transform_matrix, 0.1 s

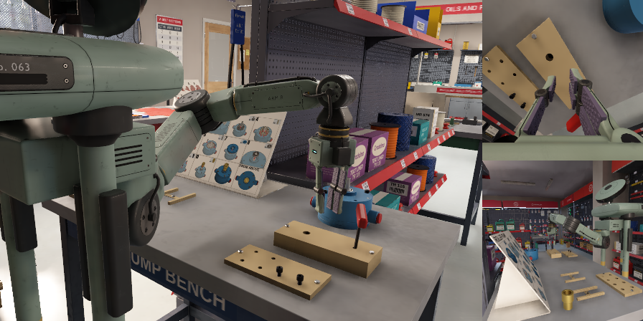R 586 -242 114, 1 0 -100, 83 -56 1, 23. Base. Camera -161 -561 399, 78 58 -24, 61 -79 3
matrix: 0.558 0.830 0.012 0.586 0.830 -0.558 -0.001 -0.242 0.006 0.011 -1.000 0.114; gripper: 0.023
base: 0.000 0.000 0.000

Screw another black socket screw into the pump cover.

matrix: 0.421 0.907 0.000 0.559 0.907 -0.421 -0.002 -0.240 -0.001 0.001 -1.000 0.109
